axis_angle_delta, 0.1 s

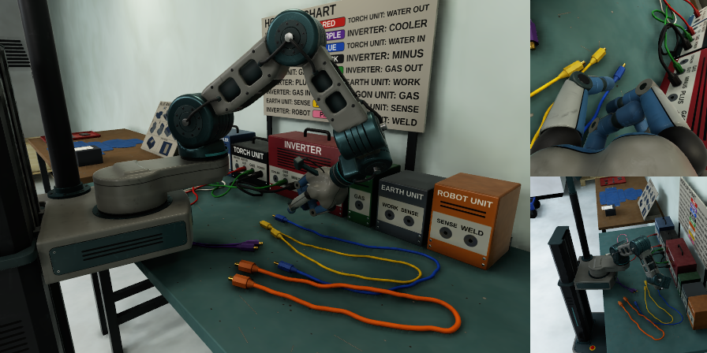R 456 -28 63, -19 73 -65, 97 25 0, 25, tips 0 -22 158, -12 0 129, 0 22 157, 24 0 97. Base. Camera -9 -726 391, 45 85 -28, 88 -47 -2

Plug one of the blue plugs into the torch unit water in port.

position: -0.3 1.0 -0.3; rotation: -0.47 -0.57 -0.67 0.1; index: 0.0 0.0 -0.1; middle: 0.0 0.0 0.0; ring: 0.0 0.0 0.2
base: 0.0 0.0 0.0
